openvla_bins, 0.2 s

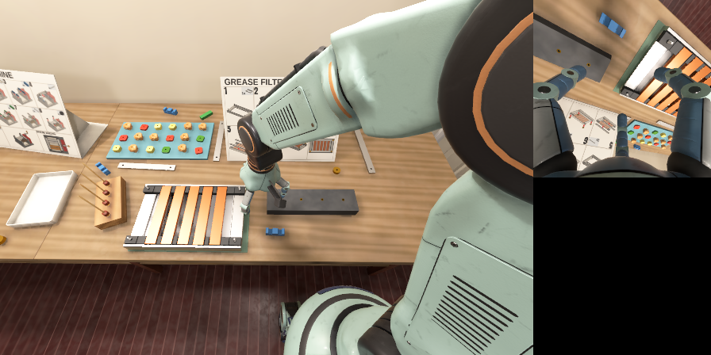R -22 43 609, -7 50 86, -100 -5 -5, 103, tips 0 -63 147, 50 29 147, -50 29 147. Base. Head 0 57. Camera 696, 0 -54 -84

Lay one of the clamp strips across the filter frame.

167 111 124 126 128 126 151 128 132 128 124 126 128 132 125 128 128 128 128 128 128
